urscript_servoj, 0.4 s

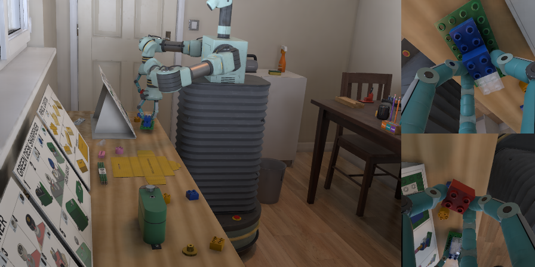R joints 87 34 -85 125 -128 115 74, 390 -120 135, 0 0 -100, -93 37 0, 19, tips 0 -36 147, 5 5 145, -7 6 147. L joints 76 38 -87 127 -140 113 46, 383 140 61, 1 0 -100, 99 -10 1, 19, tips 0 38 147, 7 -4 145, -6 -4 146. Torso joints 255. Base. Camera 568 2140 598, -20 -94 -29, -98 19 7
servoj([1.5271, 0.5968, -1.4851, 2.1801, -2.2386, 2.0155, 1.2903]) # right
rq_move(221) # right
set_thumb([0.000, -0.036, 0.147]) # right
set_index([0.005, 0.005, 0.145]) # right
set_middle([-0.007, 0.006, 0.147]) # right
servoj([1.3328, 0.6596, -1.5118, 2.2128, -2.4360, 1.9711, 0.7966]) # left
rq_move(221) # left
set_thumb([0.000, 0.038, 0.147]) # left
set_index([0.007, -0.004, 0.145]) # left
set_middle([-0.006, -0.004, 0.146]) # left
set_torso([0.255])
set_base([0.000, 0.000, 0.0000])

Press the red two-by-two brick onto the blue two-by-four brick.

rq_move(248) # right
set_thumb([0.001, -0.019, 0.141]) # right
set_index([-0.008, -0.005, 0.136]) # right
set_middle([0.009, -0.005, 0.136]) # right
servoj([1.3126, 0.5690, -1.5331, 2.1579, -2.4757, 1.9662, 0.8336]) # left
rq_move(247) # left
set_thumb([0.000, 0.017, 0.140]) # left
set_index([-0.005, 0.009, 0.136]) # left
set_middle([0.007, 0.010, 0.136]) # left
